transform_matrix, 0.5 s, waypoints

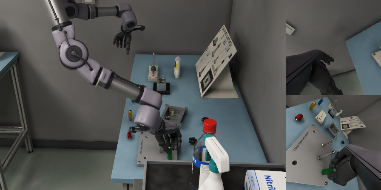R 423 -471 63, 25 -20 -95, 65 76 1, 10, tips 15 33 124, 21 58 126, 5 58 125, -11 52 121, -29 53 109. L 473 367 156, -9 -3 -100, -1 -100 3, 96, tips 15 12 123, 26 -105 124, 5 -106 125, -16 -106 122, -40 -102 103. Base. Camera 5 -1494 898, 26 84 -48, 96 -30 0
right matrix: -0.719 0.649 0.249 0.423 0.616 0.761 -0.204 -0.471 -0.322 0.007 -0.947 0.063; gripper: 0.010; thumb: 0.015 0.033 0.124; index: 0.021 0.058 0.126; middle: 0.005 0.058 0.125; ring: -0.011 0.052 0.121; little: -0.029 0.053 0.109
left matrix: 0.996 -0.011 -0.094 0.473 -0.014 -0.999 -0.030 0.367 -0.094 0.031 -0.995 0.156; gripper: 0.096; thumb: 0.015 0.012 0.123; index: 0.026 -0.105 0.124; middle: 0.005 -0.106 0.125; ring: -0.016 -0.106 0.122; little: -0.040 -0.102 0.103
base: 0.000 0.000 0.000

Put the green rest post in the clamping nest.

right matrix: -0.719 0.649 0.248 0.423 0.616 0.761 -0.204 -0.471 -0.321 0.006 -0.947 0.061; gripper: 0.000; thumb: 0.017 0.048 0.119; index: 0.020 0.047 0.122; middle: 0.005 0.052 0.122
